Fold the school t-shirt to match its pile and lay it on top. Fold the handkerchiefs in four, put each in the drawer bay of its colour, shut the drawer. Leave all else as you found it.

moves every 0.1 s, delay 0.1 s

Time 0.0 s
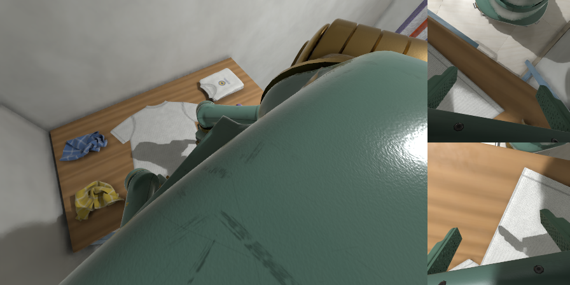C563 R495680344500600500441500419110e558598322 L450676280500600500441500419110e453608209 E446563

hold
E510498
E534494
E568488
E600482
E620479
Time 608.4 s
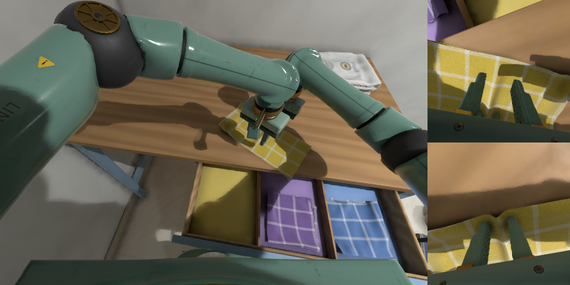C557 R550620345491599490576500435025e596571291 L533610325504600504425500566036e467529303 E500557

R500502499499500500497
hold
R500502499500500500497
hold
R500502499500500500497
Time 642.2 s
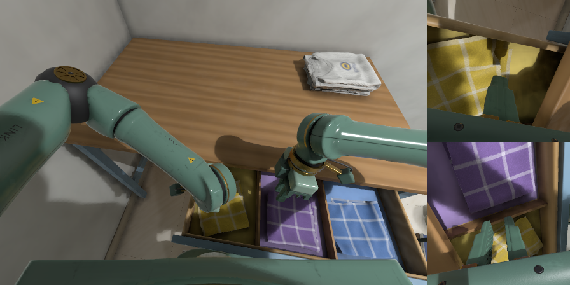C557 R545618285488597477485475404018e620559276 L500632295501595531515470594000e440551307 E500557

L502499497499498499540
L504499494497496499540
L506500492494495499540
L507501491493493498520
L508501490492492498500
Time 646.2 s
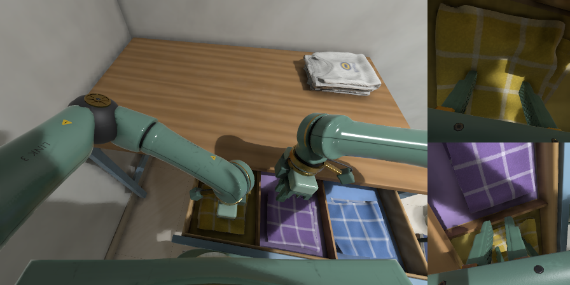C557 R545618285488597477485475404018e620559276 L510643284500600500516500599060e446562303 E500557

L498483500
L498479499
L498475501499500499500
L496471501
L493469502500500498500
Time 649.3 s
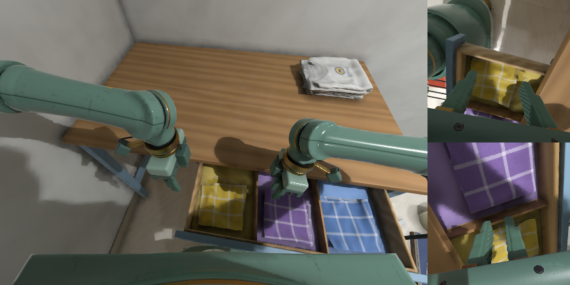C557 R545627289488597477485475404018e619564276 L478609294510599487516511598060e402538299 E500557

Re496489492 L500479500e500477494
Re496489492 L500478499e500476494
Re495488493 L500478499e500476494
Re495487493 L500478500e500476494
Re495487493 L500477500e500476494
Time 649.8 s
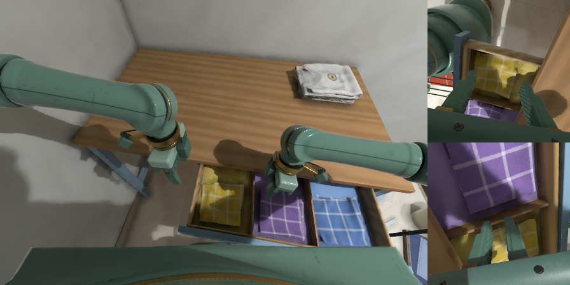C557 R545638293488597477485475404018e616569277 L478609299510599488516510598060e403537300 E500557

Re495487493 L500477499e500476494
Re494488493 L500477500e500477494
Re494488493 L500478500e500477495
Re494487494 L500479500e500478495
R500499500e494487495 L500480499e500479495
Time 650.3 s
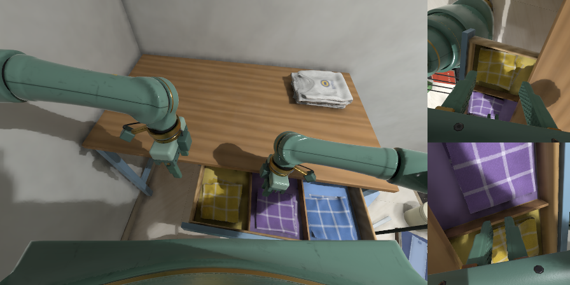C557 R545650297488596477485475404018e612574278 L478609303510599488516510598060e403536302 E500557

Re494488495 L500481499e500480496
Re494489495 L500482500e500481496
Re495490496 L500484500e500483497
Re495491496 L500486500e500485497
R500499499e496493497 L500488499e500488498
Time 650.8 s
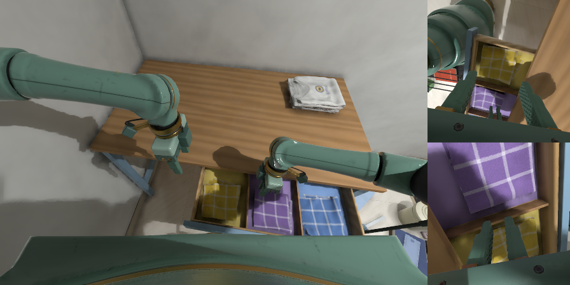C557 R545660300488597477485475404018e609579278 L478610306510599488516510598060e403536302 E500557

Re497494498 L500490500e500490498
L500492500e501493499
R500498500 L500494500499500500500e500495499
hold
hold
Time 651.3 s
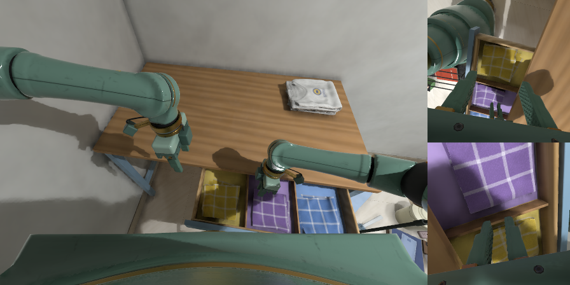C557 R545665301488597477485475404018e607581279 L478610307510599488516511598060e404537303 E500557

hold
hold
R503498492502500501507
R505498482503500501500
R507498472504500501500
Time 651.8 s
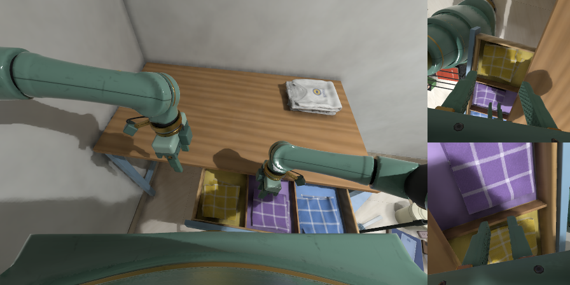C557 R546665299487597478485477404025e608581277 L478610307510599487516511598060e404537303 E500557

R509498465505500502500
R510497462506500502500
R511497461506500502500
R511499461506500502500
R510501460507500502500
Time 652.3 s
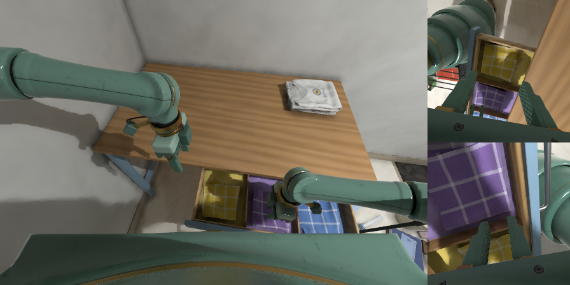C557 R551664281485598488486486402025e619578265 L478610307510599487516511598060e404537303 E500557

R508504461507501502500
R506507462508501502500
R504510463508500501500
R503511463508500501500
R501509469507500501500
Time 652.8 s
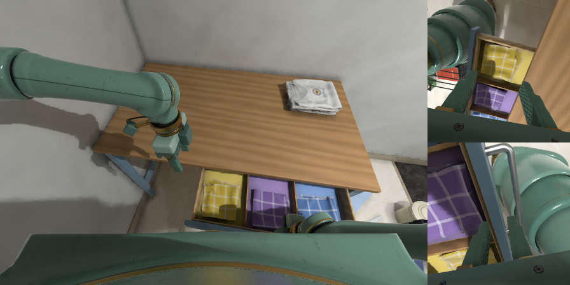C557 R554667260482598502485499401025e626577249 L478610307510599487516511598060e404537303 E500557

R500507478505500501500
R500504489
hold
R500500500
hold
hold
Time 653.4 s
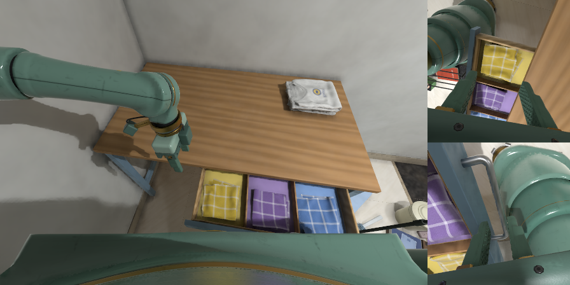C557 R554670252481598508485505401025e626578242 L478610307510599487516511598060e404537303 E500557

hold
hold
R501500501
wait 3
R500504500
R500508500
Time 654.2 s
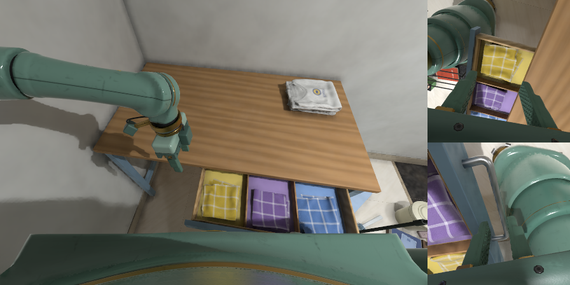C557 R555670253481598508485505401025e626578242 L478610307510599487516511598060e404537303 E500557

R500513499
R500516499
R500517499
R499516499
R500516499
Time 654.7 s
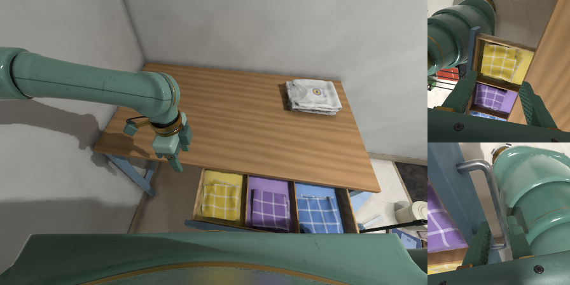C557 R555677253481598508485505401025e624581242 L478610307510599487516511598060e404537303 E500557

R500516500
R500514500
R500510500
R500505500
hold
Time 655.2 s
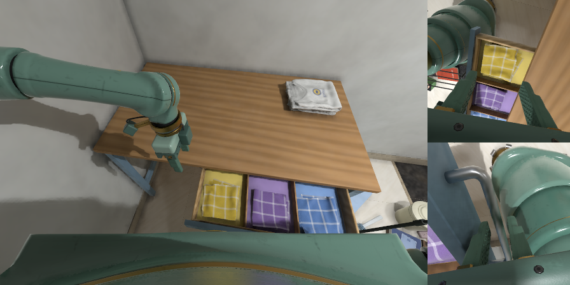C557 R555685252481598508485505401025e621585242 L478610307510599487516511598060e404537303 E500557

hold
R500500500501500500475
hold
hold
hold
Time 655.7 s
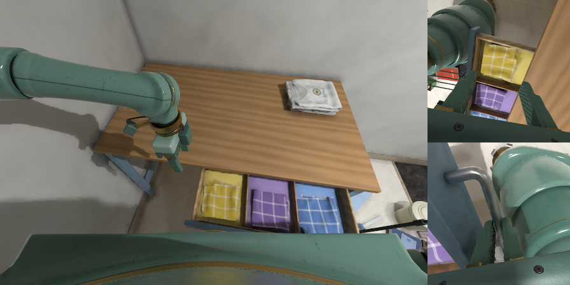C557 R555686253481598508486506401012e621586242 L478610307510599487516511598060e404537303 E500557

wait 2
R501500504
R501500508501500500500
R502500514503500500500
R503500518504500499500
R503500521504500499500
R503499523504500499500e500499509
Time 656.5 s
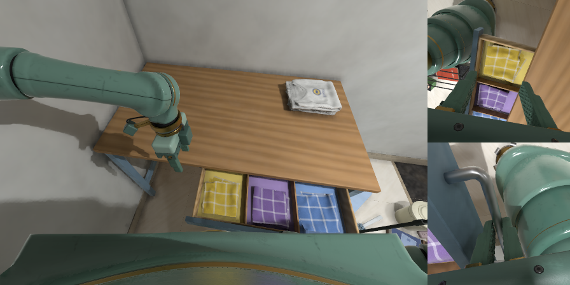C557 R555686257481598510486508401012e621585243 L478610307510599487516511598060e404537303 E500557

R504499525505500499500e500499510
R504499527505500499500
R504499529506500499500
R504499530506500499500
R504499531506500500500
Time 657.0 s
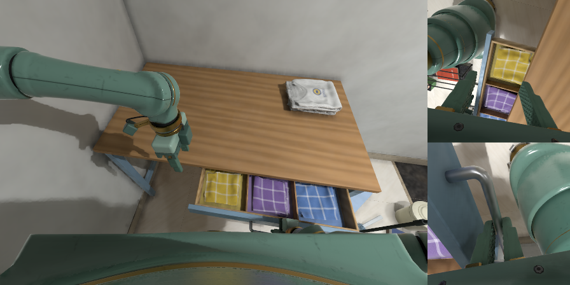C557 R557685268482597517486514402012e621585248 L478610307510599487516511598060e404537303 E500557

R504499532506500500500
R504500533506500499500 L500500500
R504500533506501499500
R504500533507501499500
R504500531507500499500
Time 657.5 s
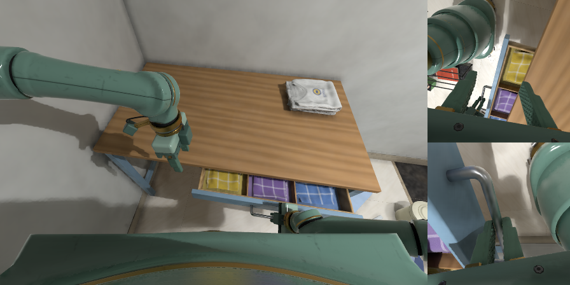C557 R559685284483595525486523404012e620585252 L478610307510599487516511598060e404537303 E500557

R504499531506500499500
R504499531505500499500
R504499529505500499500
R504500527506500499500
R504499525506500499500
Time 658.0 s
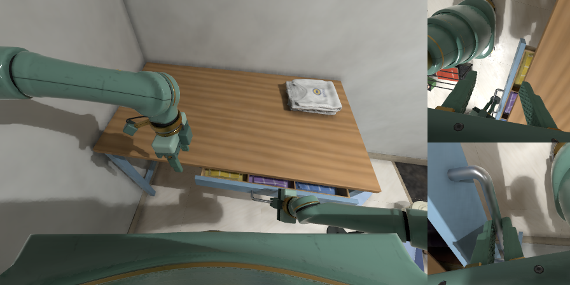C557 R562685298484593534487532406012e618585255 L478610307510599487516511598060e404537303 E500557

R503499523
R503499521503500500500e496498511
R502499519e496498511
R502499515
R501499512
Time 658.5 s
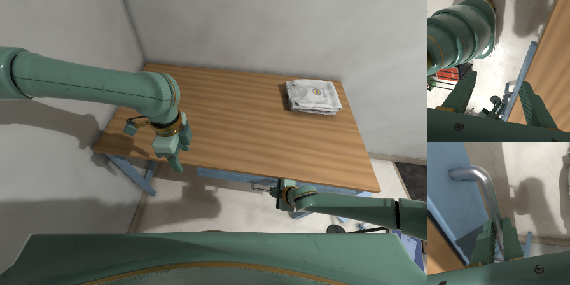C557 R563685309485591539487537408012e616585260 L478610307510599487516511598060e404537303 E500557

R500499508
R500499504
hold
hold
R499499502500501500516
R499499501
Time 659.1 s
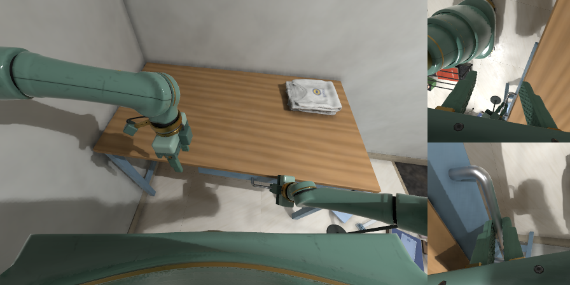C557 R564685312485591539487537408012e615585262 L478610307510599487516511598060e404537303 E500557

hold
hold
hold
R500500499
R500500498
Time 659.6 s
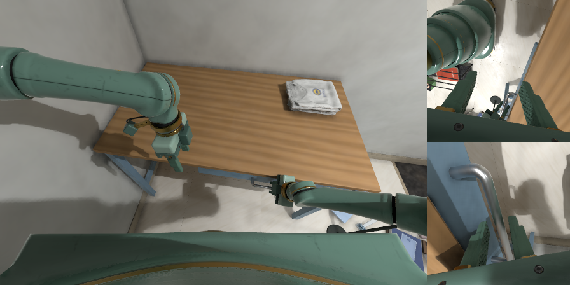C557 R564685312485591539486537408028e615585262 L478610307510599487516511598060e404537303 E500557

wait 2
R500500500
hold
R501496498
R502488495
R503481492
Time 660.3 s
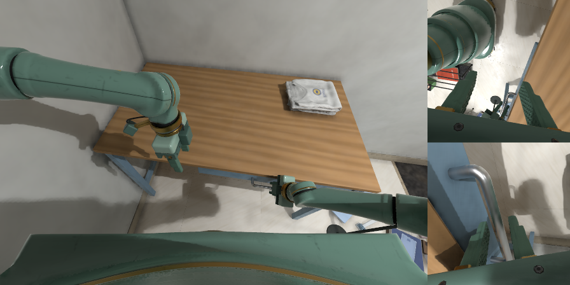C557 R564685312485591539486537408028e615585261 L478610307510599487516511598060e404537303 E500557

R503476489
R503474484499500500500
R503474480496500500500
R501476477493500500500
R499478476491500500500
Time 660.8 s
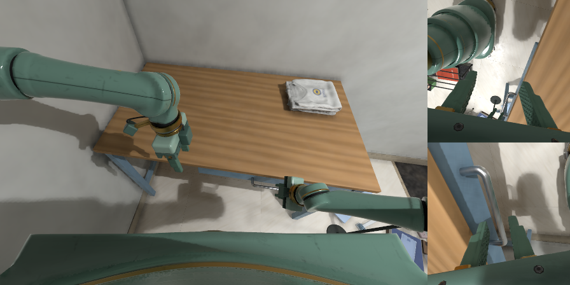C557 R565673305485592537486535407028e623577257 L478610307510599487516511598060e404537303 E500557

R497479474491500500500
R495479472492500500500
R494482473493500500500
R495487477494500500500
R496492484495500500500
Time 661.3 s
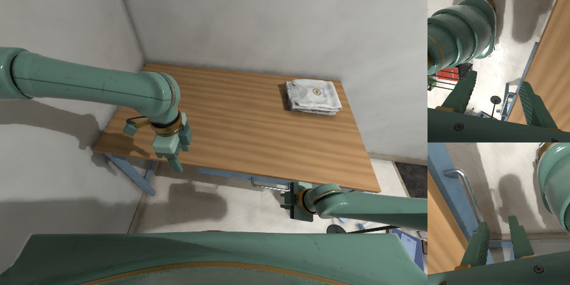C557 R564662291486596523486521403028e628570255 L478610307510599487516511598060e404537303 E500557

R498497492
hold
hold
hold
R500496496499500500540 L500500499500500500540
R500492491497500500540 L500500500500500500540
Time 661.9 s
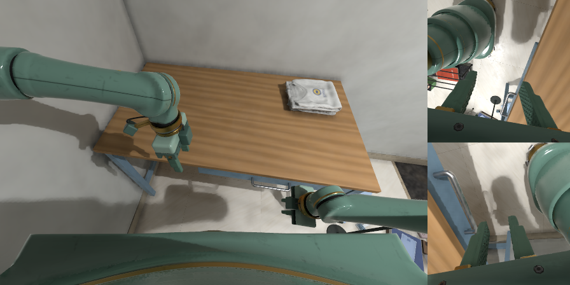C557 R563660287486597519486517402028e629569254 L478610307510599487516511598060e404537303 E500557

R500491489496500500540 L500500500500500500540
R500491488496500500540 L500499499500500500512
R500491488496500500540
R500492490496500499514
R500496494 L500500500
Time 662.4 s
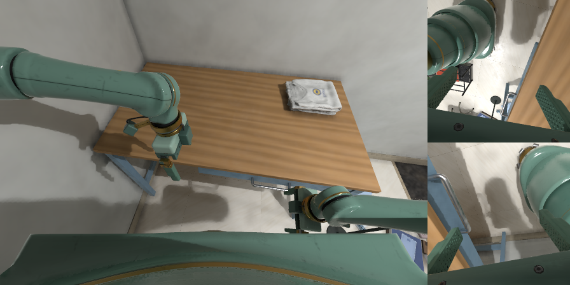C557 R563655282486598513486511402108e631566253 L478610307510599487516511598110e404537303 E500557

hold
R500500499
hold
hold
hold
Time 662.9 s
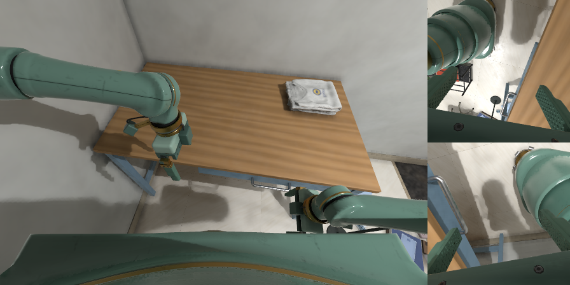C557 R563654280486598511486509401110e631566253 L478610307510599487516511598110e404537303 E500557

hold
hold
hold
hold
